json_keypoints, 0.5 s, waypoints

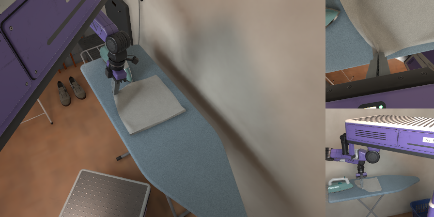R 500 -87 956, -15 16 -98, -72 -70 0, 2. Camera -186 -484 1814, 59 15 -79, 23 -97 -1
{"arm": {"points": [518.4, -105.6, 1072.7, 507.9, -78.7, 955.7, 491.8, -94.4, 955.7]}}

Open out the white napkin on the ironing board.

{"arm": {"points": [522.1, -80.2, 1029.6, 514.1, -57.9, 911.6, 499.8, -71.8, 911.6]}}
